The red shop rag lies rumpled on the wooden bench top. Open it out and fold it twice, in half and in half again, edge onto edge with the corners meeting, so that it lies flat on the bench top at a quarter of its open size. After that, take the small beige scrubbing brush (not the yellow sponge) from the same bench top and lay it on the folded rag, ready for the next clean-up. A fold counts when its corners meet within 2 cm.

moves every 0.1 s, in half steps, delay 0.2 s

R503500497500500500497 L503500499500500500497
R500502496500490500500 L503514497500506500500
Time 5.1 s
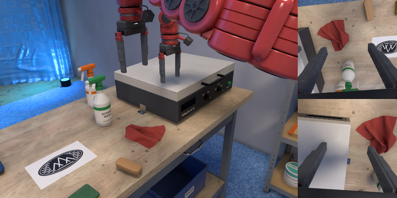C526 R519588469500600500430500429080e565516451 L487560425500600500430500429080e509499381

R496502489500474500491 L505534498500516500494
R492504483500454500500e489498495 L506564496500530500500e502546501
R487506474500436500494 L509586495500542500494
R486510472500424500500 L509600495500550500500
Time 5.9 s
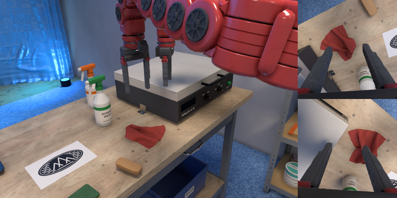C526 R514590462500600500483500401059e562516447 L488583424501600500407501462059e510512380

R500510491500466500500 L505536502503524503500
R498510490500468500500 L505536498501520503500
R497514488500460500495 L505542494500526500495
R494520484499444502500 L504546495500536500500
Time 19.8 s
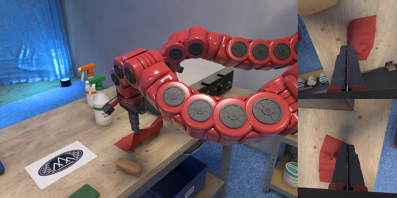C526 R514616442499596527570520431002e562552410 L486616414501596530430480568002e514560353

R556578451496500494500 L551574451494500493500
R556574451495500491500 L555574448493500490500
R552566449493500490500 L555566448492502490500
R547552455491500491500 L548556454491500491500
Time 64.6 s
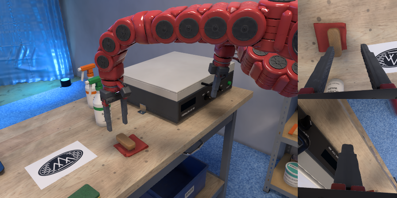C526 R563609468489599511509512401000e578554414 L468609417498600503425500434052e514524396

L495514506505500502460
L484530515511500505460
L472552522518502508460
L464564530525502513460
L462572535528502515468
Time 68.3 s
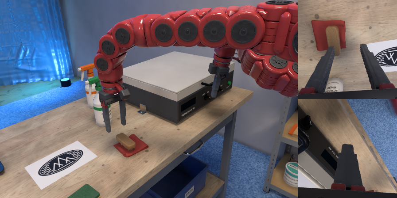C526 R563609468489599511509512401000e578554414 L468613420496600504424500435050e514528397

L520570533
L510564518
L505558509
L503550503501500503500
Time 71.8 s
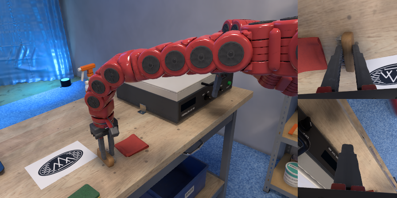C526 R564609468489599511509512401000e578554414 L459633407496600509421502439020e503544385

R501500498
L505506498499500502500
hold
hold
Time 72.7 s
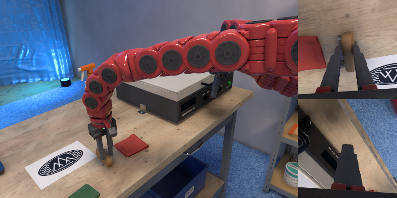C526 R563609468489599511509512401000e578554414 L458633407496599509421503439021e503543385

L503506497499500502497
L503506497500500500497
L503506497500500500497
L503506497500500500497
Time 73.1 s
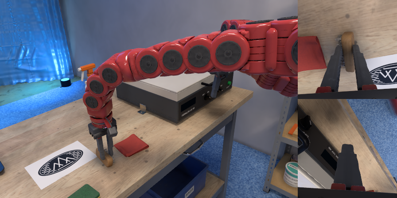C526 R563609468489599511509512401000e578554414 L458633407496600509421502439020e503543385

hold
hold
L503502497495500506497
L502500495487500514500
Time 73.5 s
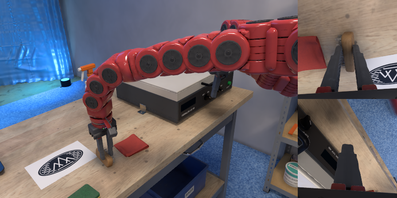C526 R563609468489599511509512401000e578554414 L458633407496599509421502439020e503543385

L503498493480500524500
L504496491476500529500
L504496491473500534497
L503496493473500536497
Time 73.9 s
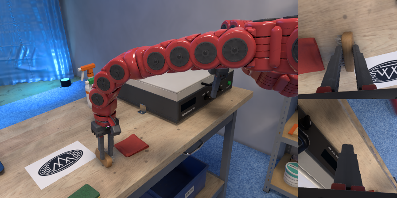C526 R563609468489599511509512401000e578554414 L458632406485599500421487440020e511543390

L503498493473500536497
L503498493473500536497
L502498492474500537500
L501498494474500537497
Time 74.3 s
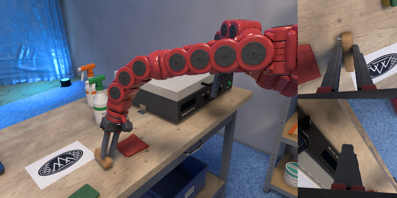C526 R563609468489599511509512401000e578554414 L458631404464592483427461444020e525550397

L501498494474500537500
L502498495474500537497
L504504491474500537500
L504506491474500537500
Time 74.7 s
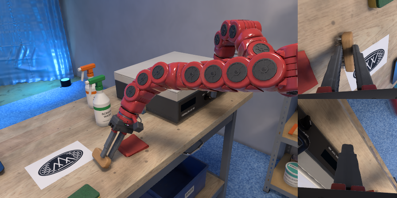C526 R563609468489599511509512401000e578554414 L458631403446578469438438452020e535564397

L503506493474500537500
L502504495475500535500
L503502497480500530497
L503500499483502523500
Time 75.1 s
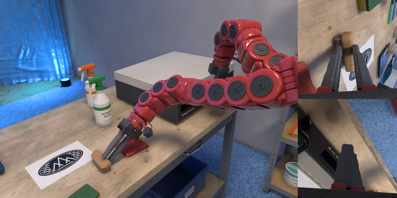C526 R563609468489599511509512401000e578554414 L458632402431558458454419464020e541575400

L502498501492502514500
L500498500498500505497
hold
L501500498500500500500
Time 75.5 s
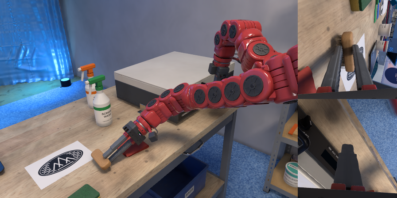C526 R563609468489599511509512401000e578554414 L458632402425547454462412471020e543578403

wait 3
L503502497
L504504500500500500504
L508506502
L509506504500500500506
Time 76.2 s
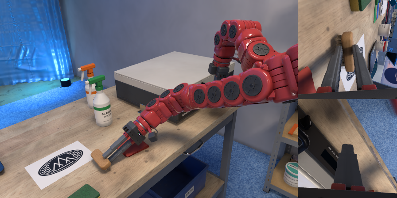C526 R563609468489599511509512401000e578554414 L458632402425547454462412471020e543578403

L511508505
L513506506
L519498511
L525488512
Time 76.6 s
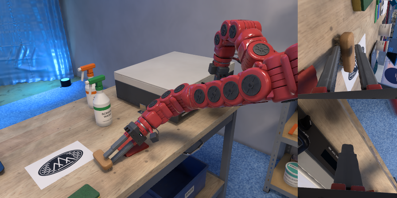C526 R563609468489599511509512401000e578554414 L460633403425547454462412471028e544578404

L527482517509500491500
L524480520518500480497
L513474530528502467500e471472463
L507476532534504459500e447456462
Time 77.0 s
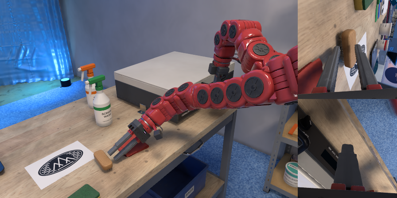C526 R563609468489599511509512401000e578554414 L464631406427551455459414468028e546579401

L506478540539504454500
L507482538540504452500
L505488537540504452500
R501500498 L505494533542504451500
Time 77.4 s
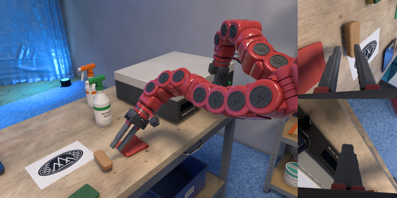C526 R563609468489599511509512401000e578554414 L465627412442576471440436453025e536572393

L504504530544502452497
L504506530544502452500
L504510530544502452500
R503502499 L503508532543502454500
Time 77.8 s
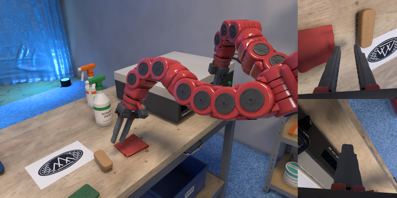C526 R563609468489599511509512401000e578554414 L466626419466594494425470442023e522566386

L505508528538500460500
L503504521530500468500
L503500512520500481500
hold
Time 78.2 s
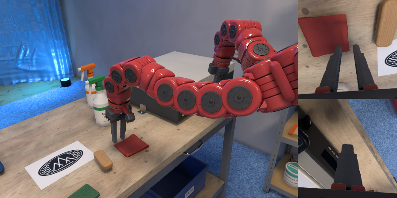C526 R563609468489599511509512401000e578554414 L466628425492598518421505439022e511561381

hold
hold
L502500501
L499502502502502501500
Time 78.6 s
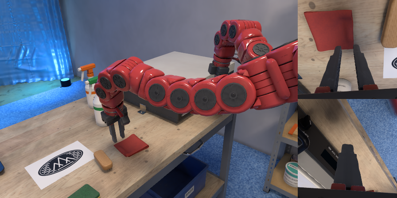C526 R563609468489599511509512401000e578554414 L467628425498597524421514440022e509561380

L494512508505504502500
R501500498 L486526516509506504497
L478540525514510508500
L473548530516510509500
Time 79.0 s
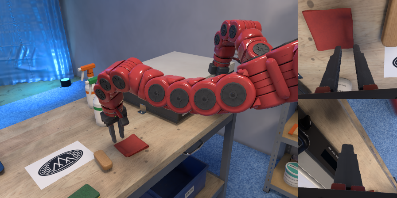C526 R563609468489599511509512401000e578554414 L465630427498596527420514442022e508561380

L479544521512508508500
L488530512
L496514505
hold
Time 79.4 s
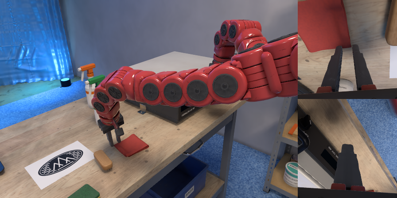C526 R563609468489599511509512401000e578554413 L461637431496594534416516447019e505559382

hold
hold
hold
hold
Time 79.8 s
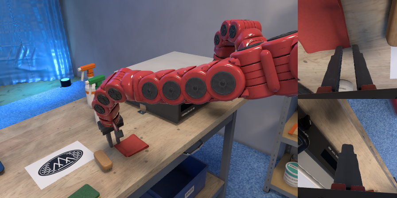C526 R563609468489599511509512401000e578554413 L461638431496594534416515447019e505559383

hold
L503502499
hold
L502502501
L502502501
L502504501
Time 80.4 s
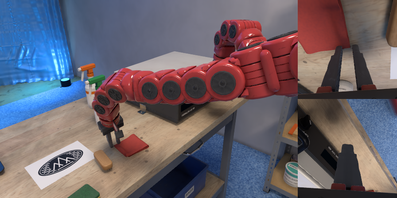C526 R563609468489599511509512401000e578554413 L461639431495594534416515447019e505559383

L504502500502500501496
L506500501
L508502502500500500491
L507502503
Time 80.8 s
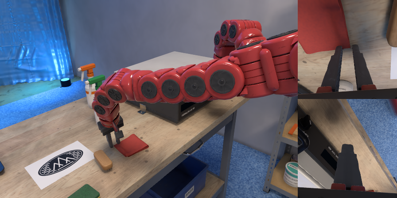C526 R563609468489599511509512401000e578554414 L461639432495594534416515447017e505560383

L507502503500500500496
L507502503
L508502502500500500495
L508502502
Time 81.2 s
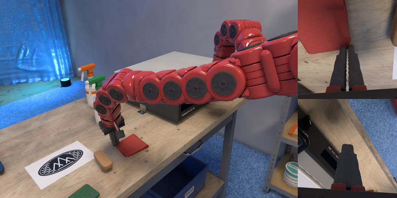C526 R563609468489599511509512401000e578554413 L462639433495594534416515447003e505560383

L508504502
hold
hold
L503502499
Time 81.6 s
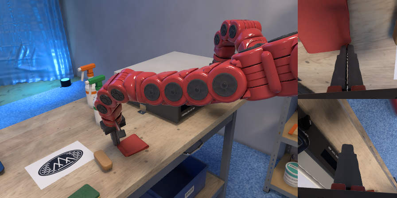C526 R563609468489599511509512401000e578554413 L463639433495594534416515447001e506561383

hold
hold
L504496500
L508492502
L512486503499498502500
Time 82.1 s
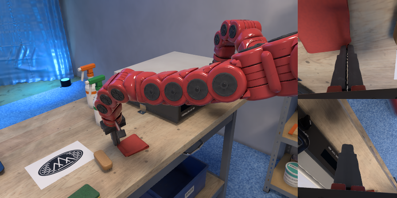C526 R563609468489599511509512401000e578554414 L463639433496594534416515447001e506561383

L516482503498498505500
L516480507496496509500
L518490508493496510500
L507504508
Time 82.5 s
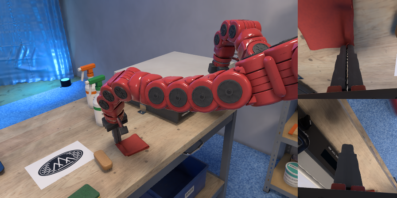C526 R563609468489599511509512401000e578554414 L465636434493594532417512446001e510565382

L496514505
L492520498
L495516498
hold
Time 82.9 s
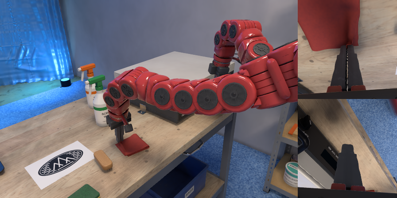C526 R563609468489599511509512401000e578554413 L465637435489595530417509445001e512565384

L501504498499500502500
hold
hold
hold
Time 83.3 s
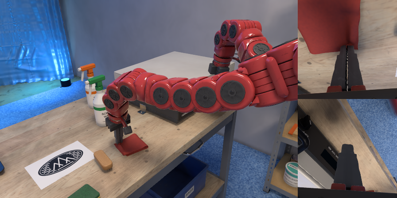C526 R563609468489599511509512401000e578554413 L465638435489595530417508445001e512565385

L499498502
L496496505501502503500
L495500506502504505500
L497504507504504506500
hold
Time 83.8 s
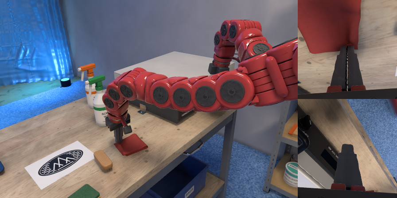C526 R563609468489599511509512401000e578554414 L464638435489595530417508445001e512564385

hold
hold
hold
L496502498499504502510
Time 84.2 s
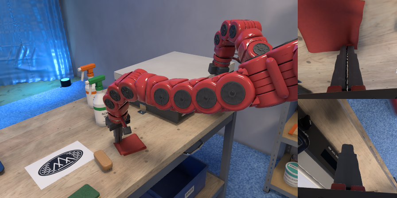C526 R563609468489599511509512401000e578554413 L464638436487594532416506447001e512566385

L494504495498508505517
L485504493497510507500
L480502491495508506500
L476496489497506503500
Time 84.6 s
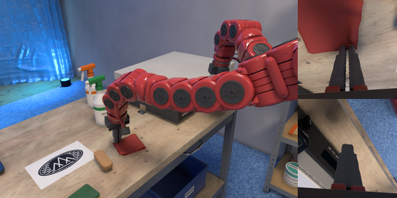C526 R563609468489599511509512401000e578554414 L462639435486594531414504450018e512565385

L478488486497502501507
L489462480496498500500
L505438474492496498510
L519434469486496496500
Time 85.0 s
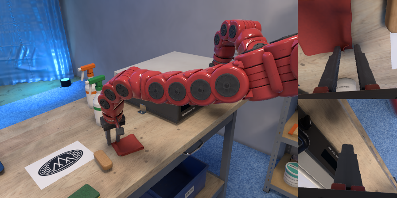C526 R563609468489599511509512401000e578554414 L458636433486595529413502451025e509561385

L522448466485494495500
L516470479
hold
L502498496
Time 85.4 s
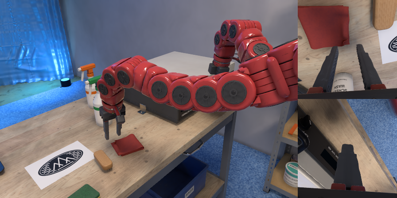C526 R563609468489599511509512401000e578554413 L462626428486597522414499449035e511560383

L501500498
hold
L502500501500500500465
L503502508502502501500
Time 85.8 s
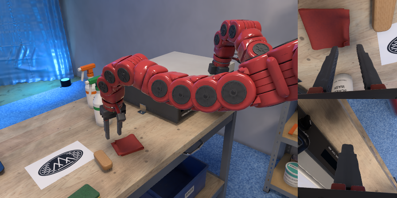C526 R563609468489599511509512401000e578554414 L462626428487597521414500449035e511560383

L503506517505504502500
L504510526509506504500
L504514530511508505500
L505522528511508505500
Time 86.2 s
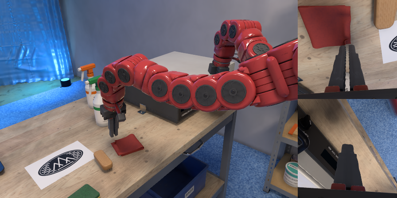C526 R563609468489599511509512401000e578554413 L461627430486596524413500450000e511560384

L503528523509506504500
L499530511
L499528502
L495522498501500503500
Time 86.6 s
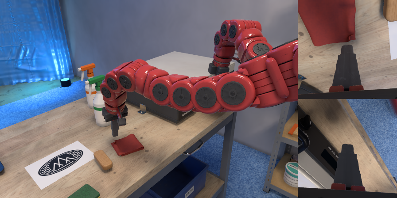C526 R563609468489599511509512401000e578554413 L462631435486595529411501454000e511563385

L494520495
L490518493
L490518493
L492516494
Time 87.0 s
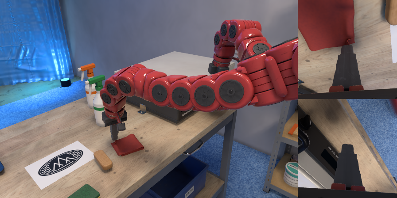C526 R563609468489599511509512401000e578554413 L460635434485594530411500454000e511563385

L496516494
L498514495
L496510498
hold
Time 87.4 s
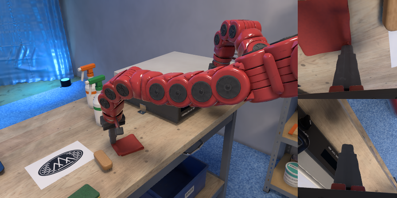C526 R563609468489599511509512401000e578554413 L459638434485594530411501454000e509562386

L501498498
L504484495
L507464490500500500540
L507446475493496497540
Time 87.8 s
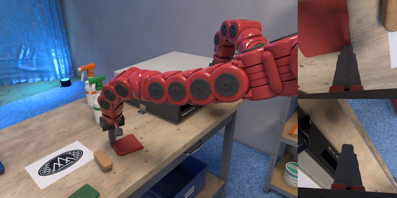C526 R563609468489599511509512401000e578554414 L458638433485594529411500454000e509562386

L515442458484492491540
L514446451481488489540
L508454458483490490540
L508474473488494492528
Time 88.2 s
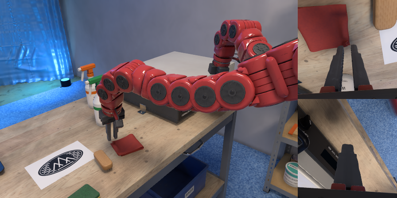C526 R563609468489599511509512401000e578554413 L460627427487596523413500450028e510560383

hold
hold
hold
hold
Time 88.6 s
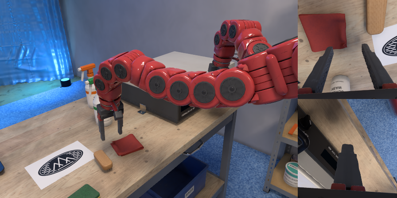C526 R563609468489599511509512401000e578554414 L461624424489598518415500448056e509557384

hold
hold
L503502497
hold
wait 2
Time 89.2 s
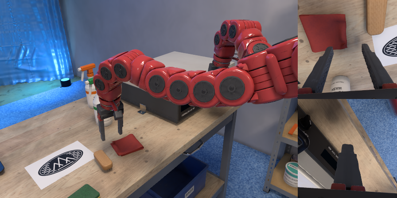C526 R563609468489599511509512401000e578554413 L461624424489598517415500448056e509557384

L497502477500498500500
L492502450500496500500
L484504416498492499500
L481504403501490498500
L481506403501490498500
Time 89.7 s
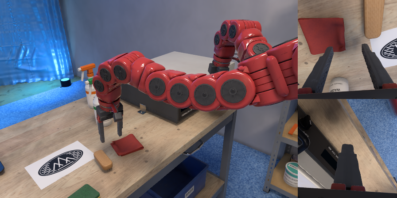C526 R563609468489599511509512401000e578554414 L460624419489598517415500447056e508560377

L486506421
L491502456500498500500
hold
L502500496
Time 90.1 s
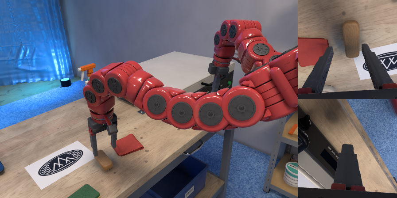C526 R563609468489599511509512401000e578554414 L457625402489598516418500442056e506564365

hold
hold
L496512509498498499500
L491526520
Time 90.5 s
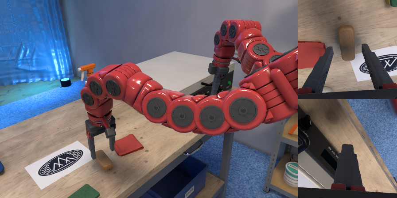C526 R563609468489599511509512401000e578554414 L457625402489598516418500442056e506564365

L492542523e500486544
L497550516
L499546506
L502536501499500502460
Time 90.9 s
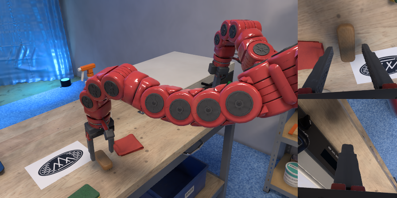C526 R563609468489599511509512401000e578554414 L455630405490598515419501442056e506562371

L501522498499500502460
L503510499501500503460
L502504501501500503460
L502504501499500502463
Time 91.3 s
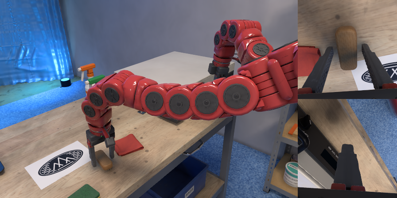C526 R563609468489599511509512401000e578554413 L454637405490598515419500442045e506563372

L502504501500500500500
hold
hold
L504482502500498500500
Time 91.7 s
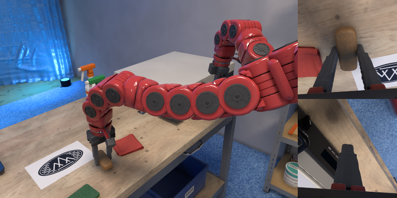C526 R563609468489599511509512401000e578554414 L455637405489598515419500442035e506563372

L507462510500492500500
L518444532500482500500
L535446553500472500500
L547462581500464500500
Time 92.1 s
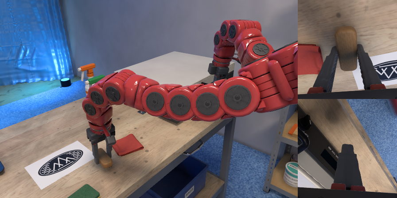C526 R563609468489599511509512401000e578554414 L455632406488598515420500439035e507562373

L554484593500460500500
L554508593501462498500
L547520579500470500500
L529530553500482500500
